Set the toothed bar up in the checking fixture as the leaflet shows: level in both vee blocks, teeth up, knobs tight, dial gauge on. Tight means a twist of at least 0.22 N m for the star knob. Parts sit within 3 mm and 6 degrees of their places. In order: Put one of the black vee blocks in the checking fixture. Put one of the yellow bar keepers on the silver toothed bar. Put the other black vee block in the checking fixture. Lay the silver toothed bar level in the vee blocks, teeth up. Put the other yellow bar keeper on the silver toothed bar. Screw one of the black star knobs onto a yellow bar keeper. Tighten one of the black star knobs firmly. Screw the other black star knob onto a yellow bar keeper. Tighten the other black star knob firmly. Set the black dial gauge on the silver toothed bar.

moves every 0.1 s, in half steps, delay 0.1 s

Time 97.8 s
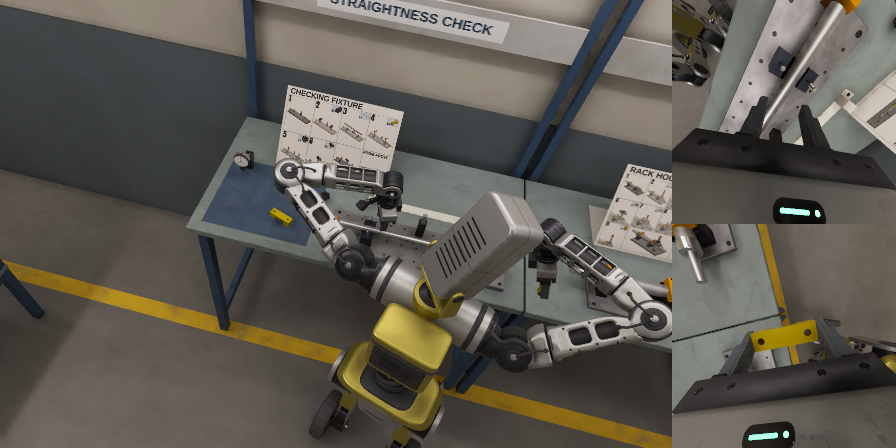C552 R669787426532594491473500404080e692733371 L556806491502599514486486598044e482755480

R499500503 L415502524496474501540
R493504511 L416502526496472499540
R486506521 L414504527496472499540
R473510535 L414502527496472501518
R462516547500498500500 L413502525494474502500
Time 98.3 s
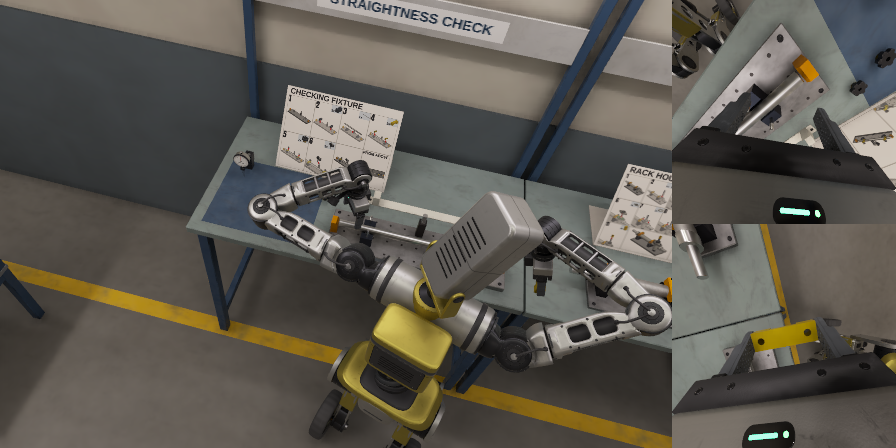C552 R666788431533594491473500404080e691731378 L532807498500600510461491592102e469776466

R459520557 L413502525494474500500e479534452
R456520560 L414504527496472499500e479518452
R456520560 L414502527496472501500e483506459
R456520562502498499500 L415500524496472501500e484496461
R456522562 L417500523496474501500e484486463
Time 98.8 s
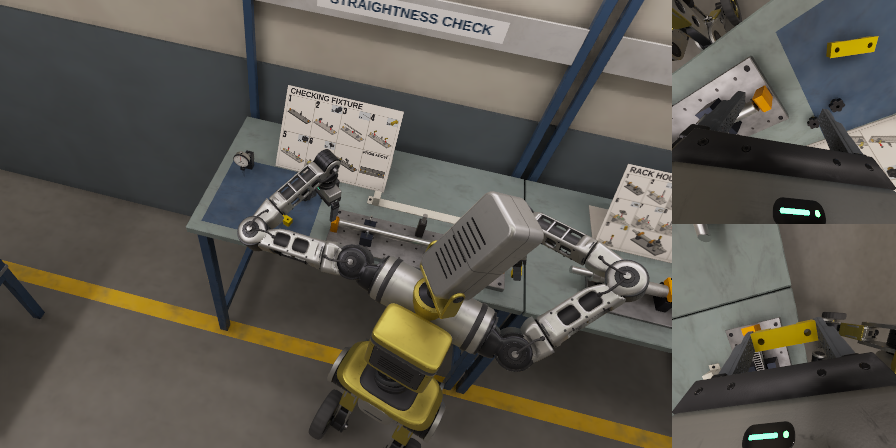C552 R655793445533594491473500404080e684729394 L511807504500600505441496580102e465782456

R456522562 L417502523496474501500e486480467
R456520562500498500500 L418504525496474499500e490478476
R456520560 L422510524497476499500e490476476
R456522560e453510557 L433528521498480501500e493476477
R459524557 L446546515498484501500e494484481
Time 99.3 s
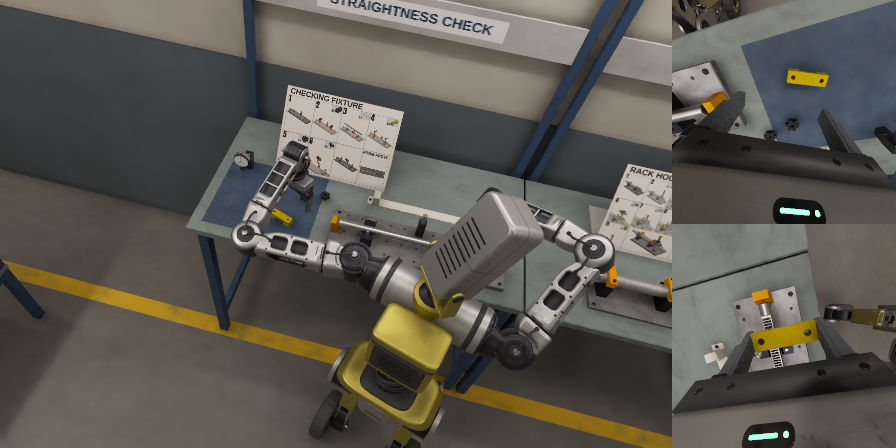C552 R643800462533594491475500403080e673731413 L489810510500600501423500564102e461777448

R467530548502498499500 L457558511500490500500e497496482
R476536537 L467562508501492502500
R486534523 L479550506
R495530510 L486536502500498500500
R499516503 L492516502
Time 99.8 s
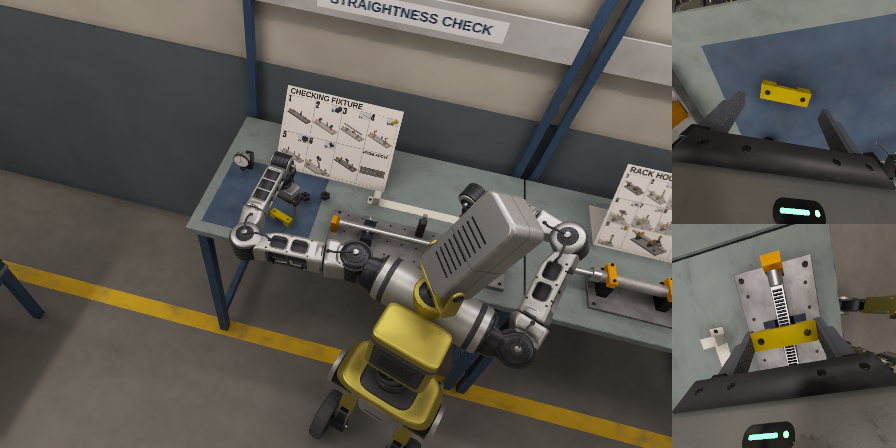C552 R636808473534594492476500403080e663736425 L479824513500600500418500558102e461775444

L498504501
hold
hold
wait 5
R500502500 L500504500
R501504502 L500508500
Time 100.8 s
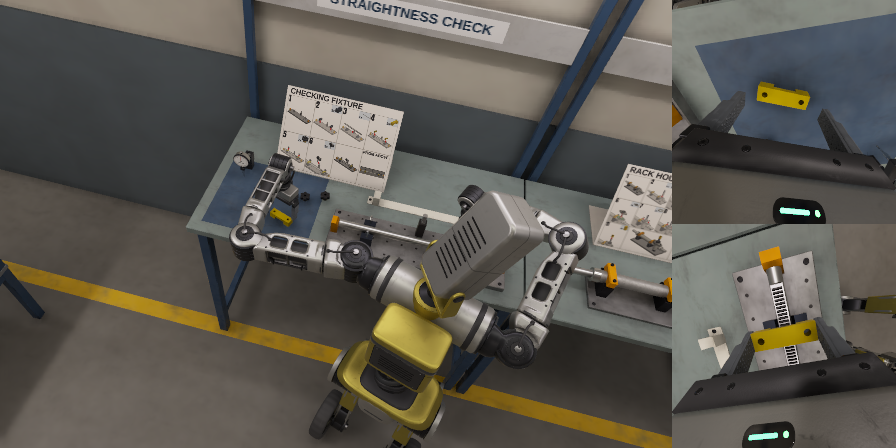C552 R636810473534594492476500403080e663737426 L479826513500600500418500557102e460775444

R500506500 L500514500
R500506500 L498518501500498500500
R500506500 L497520499
R500506500 L499522498
R500508500 L502522499
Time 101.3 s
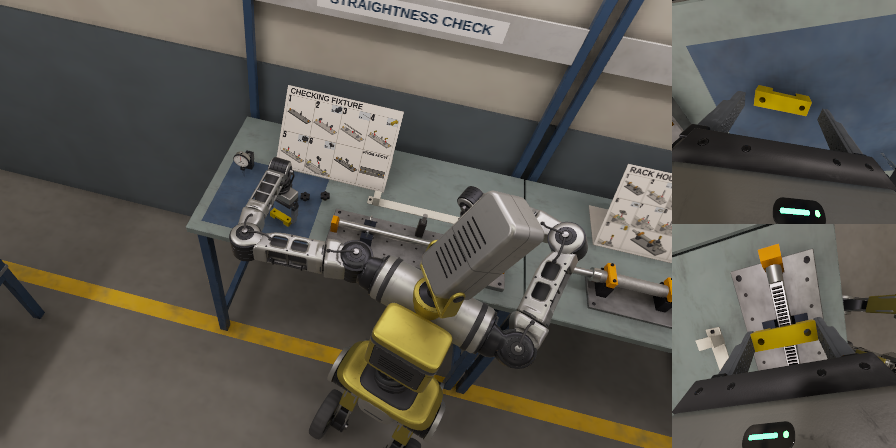C552 R636811473534594492476500403080e663738426 L478830513500600500418500557102e460775443

R500510500 L502524499
R500510500 L502522499
R500508500 L499518498
R500508500 L499514498
R500508500 L500510500
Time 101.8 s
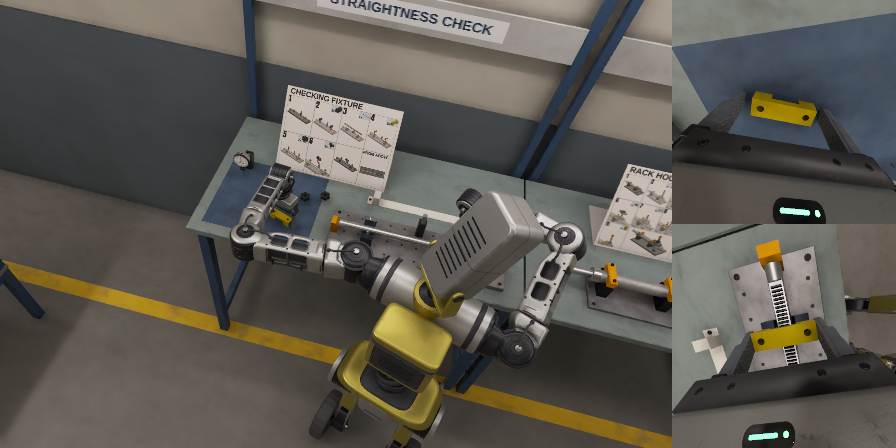C552 R636814473534594492476500403080e663739427 L479836513500600500418500557102e460774443

hold
hold
hold
L500500500
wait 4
R500504500499502503500 L500500500500500500460
R500510500 L500500500500500500460
R500514500500500500500 L500500500500500500460
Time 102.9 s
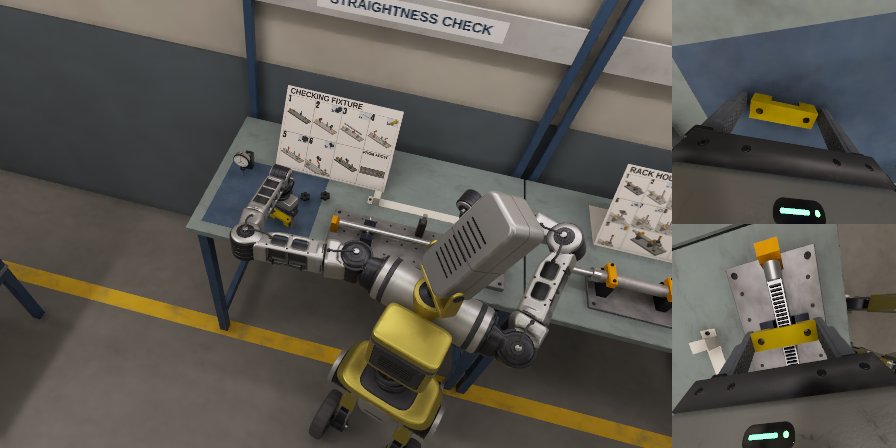C552 R636816473533594491475500403080e664740428 L479837513500600500418500557079e460774444

R500514500 L500500500500500500490
R500514500 L500500500500500500490
R500514500 L500500500500500500490
R498512501
R498510501
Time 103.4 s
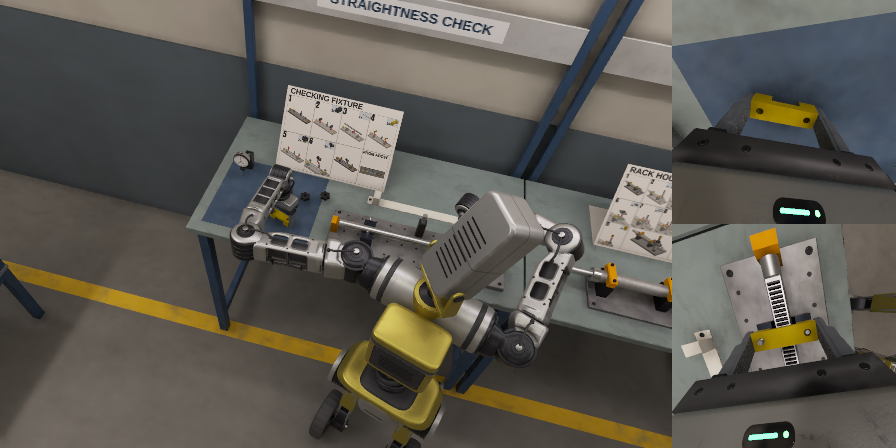C552 R636820473533594491475500403080e664742429 L479837513500600500418500557079e460774444

R500508500
R500506500
hold
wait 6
R500502500500500500520
hold
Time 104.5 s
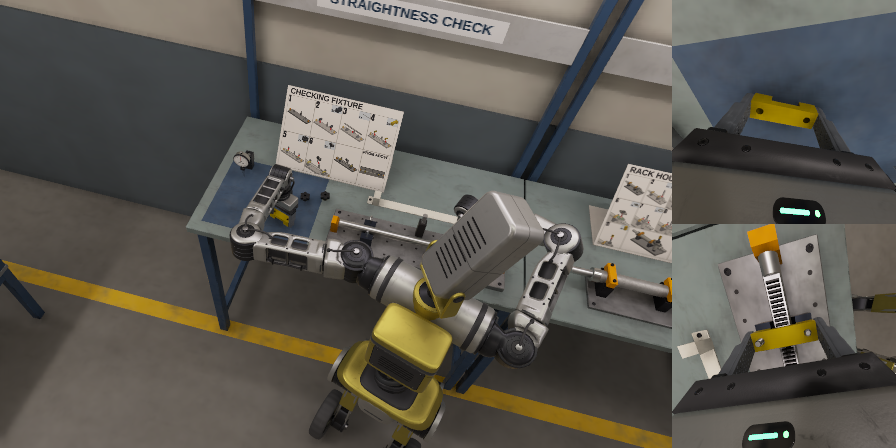C552 R636821473533594492475500403080e664742429 L479837513500600500418500557079e460774444

R500502500
hold
hold
hold
R500488500 L500488500e499506498
R500472500 L499472498e499506498
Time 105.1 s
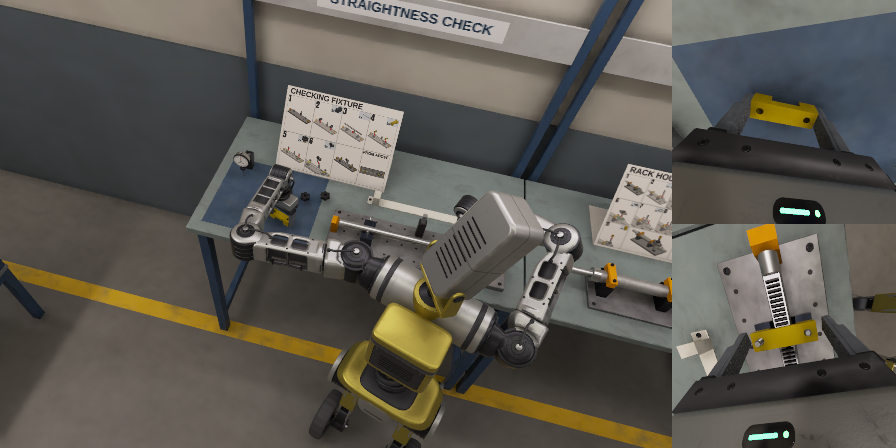C552 R636820473533594491475500403100e664742429 L479836513500600500418500557079e460775443

R500454500 L499452498e499502498
R500442500 L500438500
R504436499 L510434499500504500500
R508438493499500503500 L524438495500510500500
R520448483499496504500e522470468 L541448490500518500500
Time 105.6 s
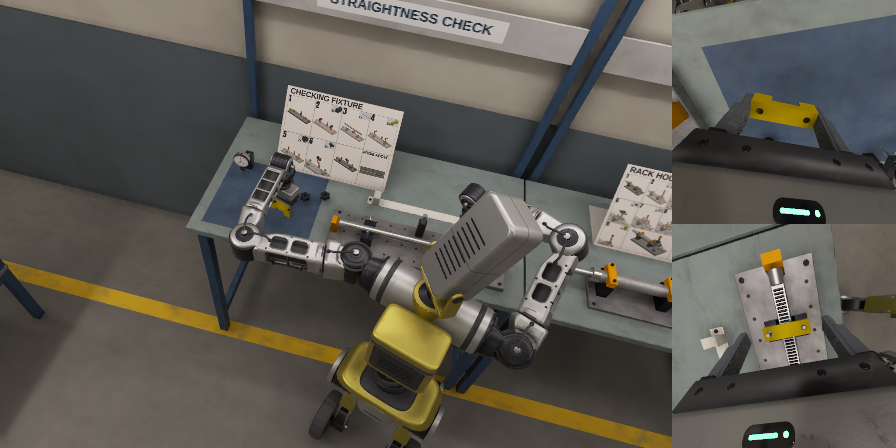C552 R636806473533594492475500403100e664737425 L480822512500600500419500559079e460775443

R532462473500494506500 L556458485500524500500e504506513
R543478462500492508500 L564464484500528500500
R549488456501490510500 L566468484500532500500
R552490452502488512500 L568468483500532500500
R552488452500488513500 L568468483500530500500e507486529
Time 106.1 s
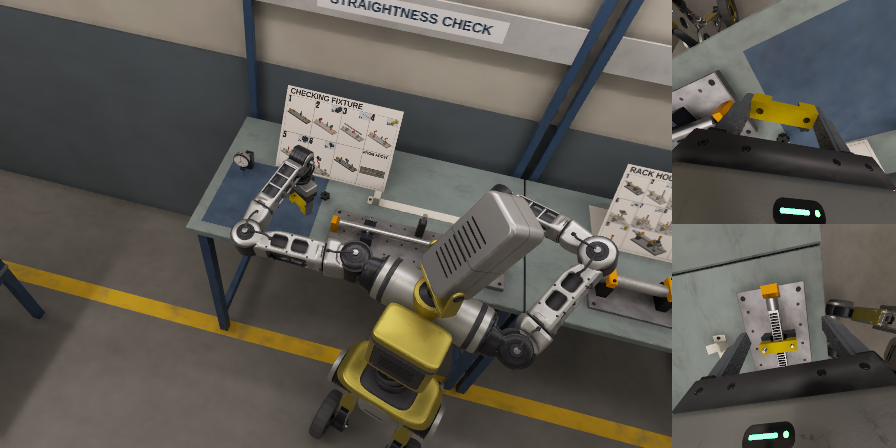C552 R648798462525597495484499401100e679733409 L498810508500600501439499579079e462774448

R552488452499490511500 L568476483498530501500
R552490452499490511500 L566484484497532499500
R552490452501488510500 L566490484499532498500
R554488452501490510500 L566496484500532500500
R554486452499490511500e531520423 L566498484500532500500
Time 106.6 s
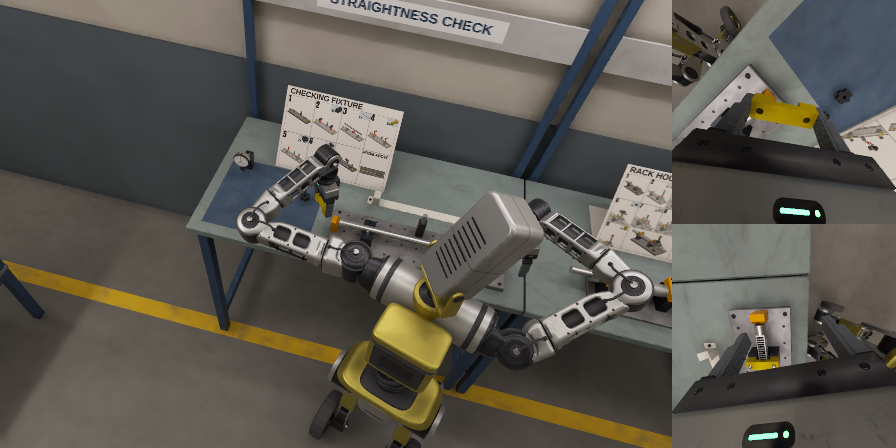C552 R663795448515599498495499400100e692738388 L517806503499600500466499594079e465772458

R552488452499488511500e525522425 L565498486500532500500
R552490452499488511500e523528426 L565498486499532498500
R552490452501490510500e518530430 L565498486499532498500
R549490456501490510500 L564496484500532500500
R544490459499492511500 L566496484500534500500
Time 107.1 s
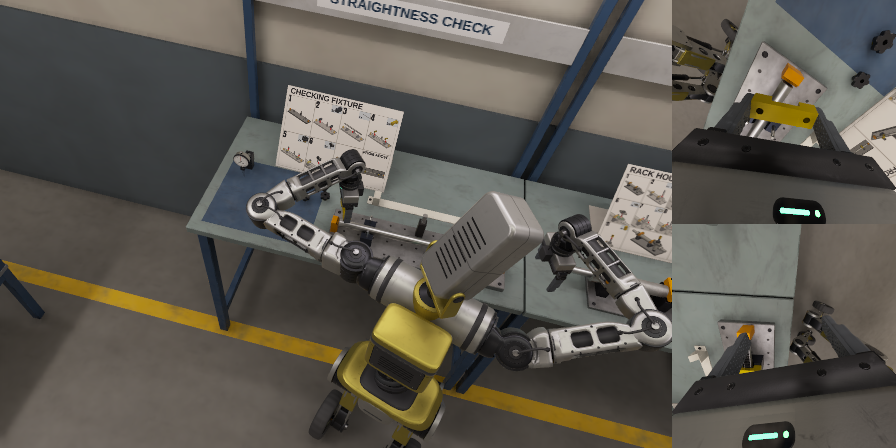C552 R677792435504600500506500400100e698746367 L535805499500600500496500600079e472770470

R535492470500494508500 L564498484500532500500
R523494480499496504500 L562500485500530500500
R511498488 L555508487499526498500
R503500497 L543518491499520498500
L525524494500510500500
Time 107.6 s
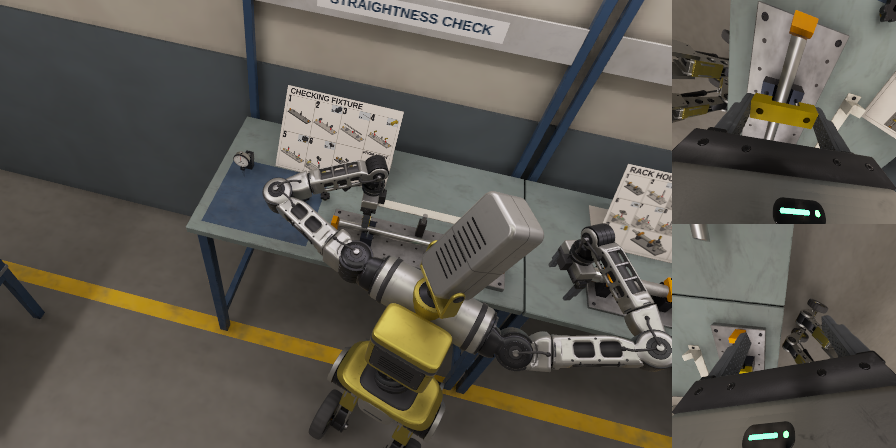C552 R683791430500600500509500400100e699749361 L551807495500600500523500597079e482769482

L512524498500504500500
L504516499
hold
hold
hold
hold
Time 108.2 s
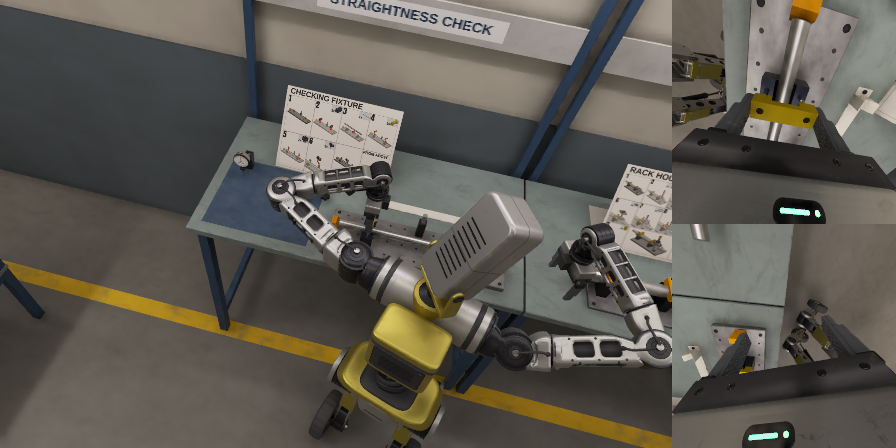C552 R683791430500600500509500400100e699749361 L552810494500600500525500597079e483769483

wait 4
L498500501
L498502501
L498506501
L500506500
L500506500
L500508500
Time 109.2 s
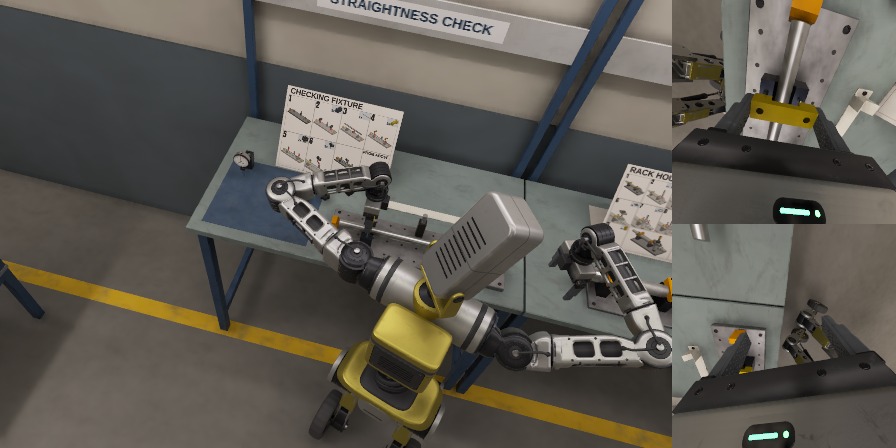C552 R683790430500600500509500400100e699749361 L552811495500600500525500597079e482770482

L499508498
L499508498
L500508500
L500508500
L500508500
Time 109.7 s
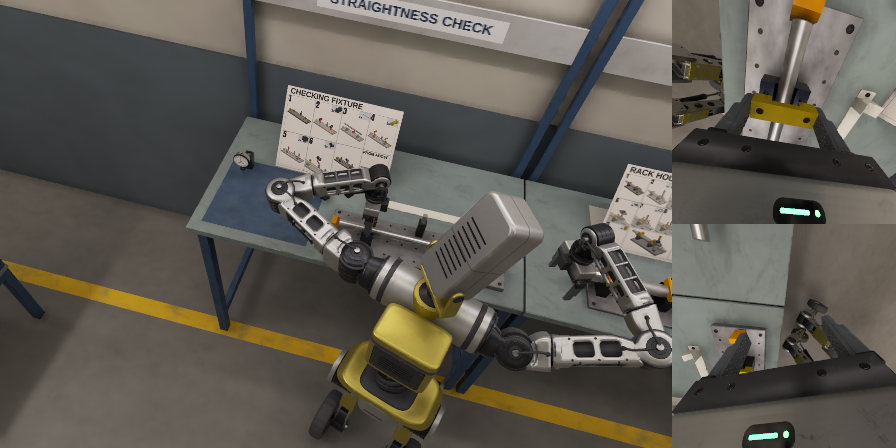C552 R683790430500600500509500400100e699749361 L552814494500600500525500597079e482770482

L500508500
hold
L500502500
hold
hold
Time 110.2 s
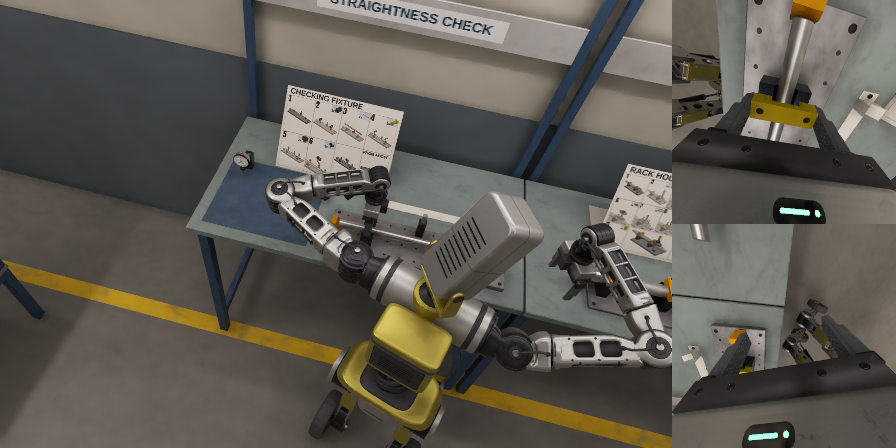C552 R683791430500600500509500400100e699749361 L552815494500600500525500597079e482770482

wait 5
L500504500
L502510499499500503500
L502512499
L500514500
L500514500
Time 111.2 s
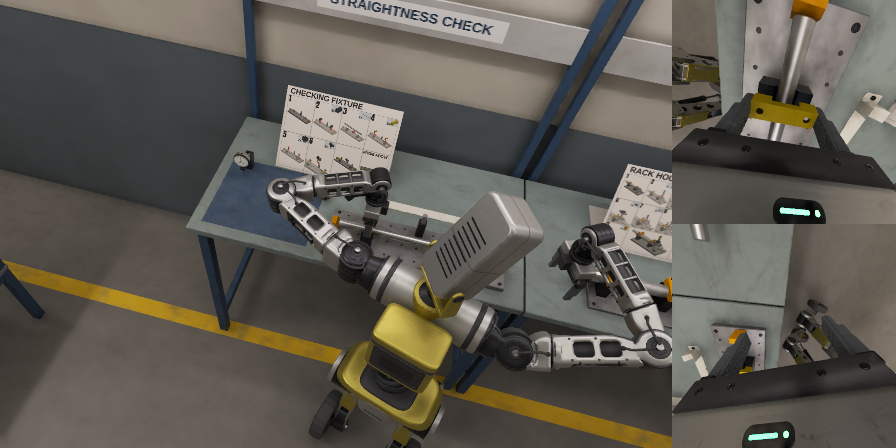C552 R683791430500600500509500400100e699749361 L552817494499600500525501597079e482771483

L500514500
L500512500
Re500500500 L500510500e497494497
L500508500
L502504499
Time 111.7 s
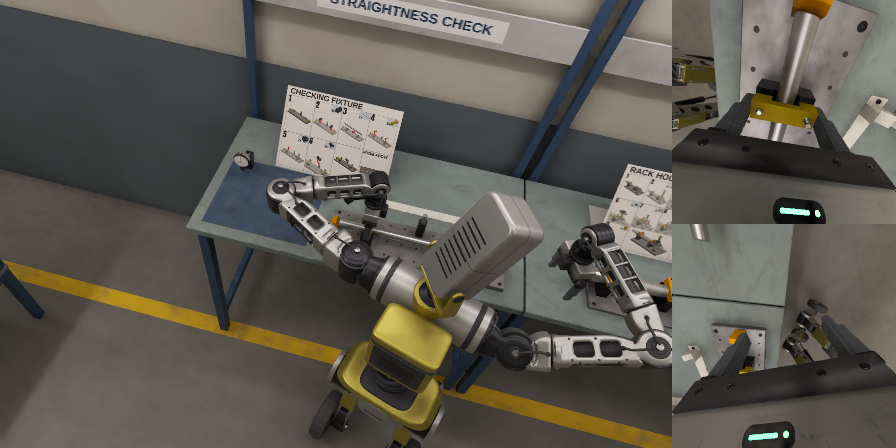C552 R683791430500600500509500400100e699749361 L552821494499600500525500597079e482771482

L500504500
L500502500
hold
hold
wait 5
L500502500500500500515
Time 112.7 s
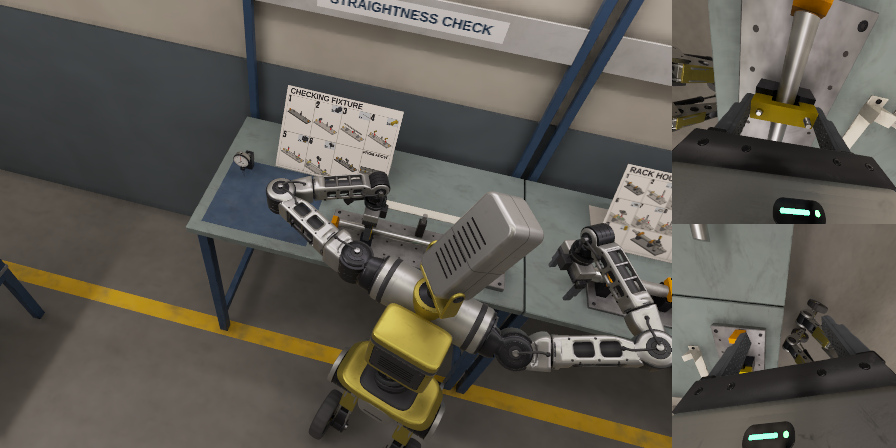C552 R683791430500600500509500400100e699749361 L552821494499600500524500597079e482771482

hold
L500502500
hold
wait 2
L500486500
L500472500
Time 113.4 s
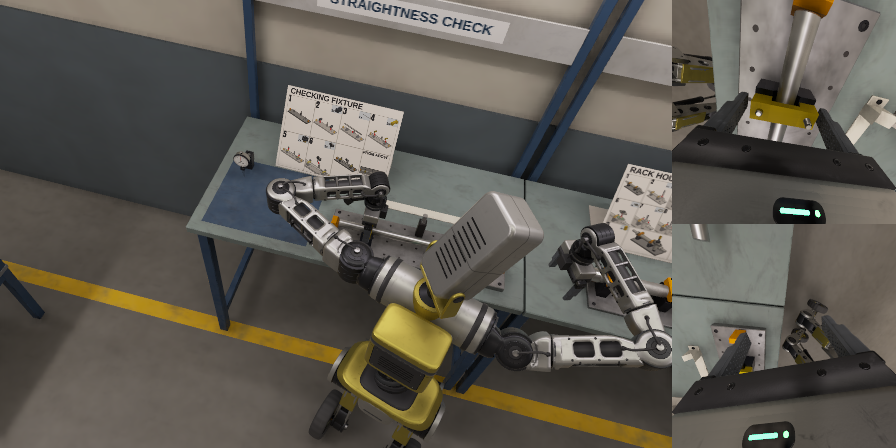C552 R683790430500600500509500400100e699749361 L552821494499600500524500597094e482771482

L500456500
L499446503500496500500
L495452510500488500500
L486468517500480500500
L480486523500472500500
